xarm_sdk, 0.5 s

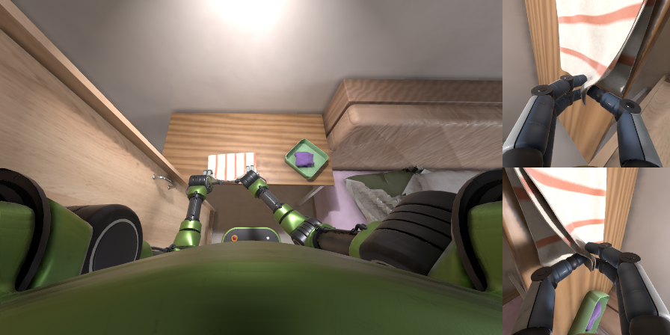R 495 5 844, 79 4 -61, 60 11 79, 0, tips 0 -6 141, 12 7 144, -12 6 144. L 471 241 828, 74 5 -67, -67 -5 -74, 0, tips 0 5 141, 12 -7 144, -12 -7 144. Base. Head 0 66. Camera 92 1 1789, 41 0 -91, 0 -100 0
right.set_servo_cartesian([495.5, 4.8, 843.6, 127.7, 3.5, 95.9])
right.set_gripper_position(0)
right.move_thumb(0.0, -5.6, 141.3)
right.move_index(11.5, 6.7, 144.4)
right.move_middle(-11.5, 6.3, 144.1)
left.set_servo_cartesian([470.9, 241.2, 828.4, -132.0, -0.3, -85.9])
left.set_gripper_position(0)
left.move_thumb(0.0, 4.9, 141.2)
left.move_index(11.5, -7.3, 144.2)
left.move_middle(-11.5, -7.2, 144.2)
base.move(0.0, 0.0, 0.0)
head.move(0.0, 66.0)

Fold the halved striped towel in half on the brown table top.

right.set_servo_cartesian([489.1, 3.2, 827.3, 133.9, 0.3, 93.9])
right.move_thumb(0.0, 9.2, 133.3)
right.move_index(11.5, -5.6, 138.5)
right.move_middle(-11.5, -6.5, 138.1)
left.set_servo_cartesian([466.7, 241.4, 821.0, -132.0, -0.3, -85.9])
left.move_thumb(0.0, -9.7, 133.3)
left.move_index(11.5, 5.4, 138.2)
left.move_middle(-11.5, 5.5, 138.1)
base.move(-0.2, 0.0, 0.0)
head.move(0.1, 65.9)
